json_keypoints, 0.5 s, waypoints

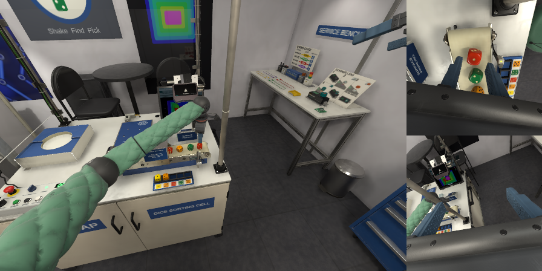R 507 -540 1544, 87 5 -49, -2 -99 -14, 110. L 831 -144 1039, 0 2 -100, -95 31 0, 42. Base. Camera 147 -25 1603, 77 -15 -62, -19 -98 0
{"right": {"points": [402.8, -545.9, 1602.8, 508.4, -475.5, 1552.7, 505.6, -604.2, 1534.6]}, "left": {"points": [830.5, -146.3, 1159.4, 801.1, -134.6, 1039.6, 860.1, -153.6, 1039.3]}, "base": [0.0, 0.0, 0.000]}

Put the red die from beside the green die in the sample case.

{"right": {"points": [402.8, -545.9, 1602.6, 508.5, -475.6, 1552.6, 505.6, -604.3, 1534.6]}, "left": {"points": [828.2, -146.0, 1109.3, 799.6, -134.4, 989.3, 858.3, -153.3, 989.3]}}
